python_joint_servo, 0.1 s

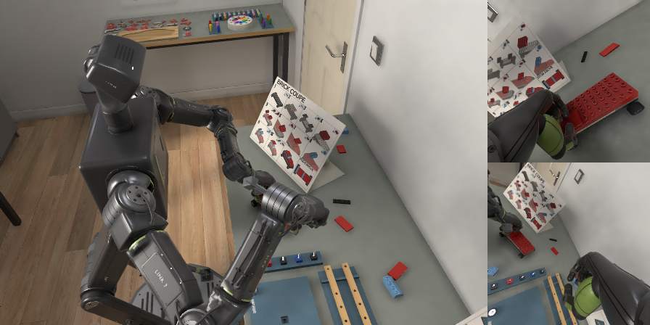R joints 54 59 -22 114 85 -92 2, 440 -272 325, 0 0 -100, 77 64 0, 0, tips 17 37 106, 18 57 108, 6 43 74, -10 40 66, -22 39 60. L joints 53 25 -84 115 20 -107 107, 410 71 62, 1 -1 -100, -90 -44 0, 4, tips 17 -33 106, 18 -61 107, 7 -43 75, -10 -40 66, -21 -39 60. Torso joints 464. Base. Camera 260 -811 1061, 7 73 -68, 99 -14 -5
right.servo_j([0.935, 1.029, -0.379, 1.985, 1.479, -1.614, 0.033])
right.gripper.move(0.000)
right.move_thumb(0.017, 0.037, 0.106)
right.move_index(0.018, 0.057, 0.108)
right.move_middle(0.006, 0.043, 0.074)
right.move_ring(-0.010, 0.040, 0.066)
right.move_little(-0.022, 0.039, 0.060)
left.servo_j([0.924, 0.430, -1.472, 2.014, 0.341, -1.872, 1.867])
left.gripper.move(0.004)
left.move_thumb(0.017, -0.033, 0.106)
left.move_index(0.018, -0.061, 0.107)
left.move_middle(0.007, -0.043, 0.075)
left.move_ring(-0.010, -0.040, 0.066)
left.move_little(-0.021, -0.039, 0.060)
torso.move(0.464)
base.move(0.000, 0.000, 0.000)

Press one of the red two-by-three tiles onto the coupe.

right.servo_j([0.938, 1.026, -0.381, 1.982, 1.477, -1.616, 0.033])
right.move_thumb(0.018, 0.036, 0.107)
right.move_middle(0.006, 0.043, 0.075)
right.move_little(-0.021, 0.039, 0.059)
left.servo_j([0.910, 0.431, -1.483, 1.997, 0.330, -1.853, 1.869])
left.gripper.move(0.006)
left.move_thumb(0.017, -0.032, 0.106)
left.move_index(0.018, -0.061, 0.108)
left.move_middle(0.006, -0.043, 0.074)
left.move_little(-0.021, -0.039, 0.059)
